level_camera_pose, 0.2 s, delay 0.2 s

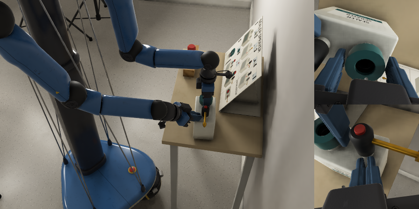R 126 1183 952, 73 61 32, 40 0 -91, 5. L 168 1170 1039, 0 100 0, 4 0 100, 67. Base. Camera 1326, -3 76 66, 100 4 0
R531796488573561532540500409005 L542792510500600500504500600067 B500500500

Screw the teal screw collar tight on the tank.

R531797488572561532541500409007 L542792510500600500448500586067
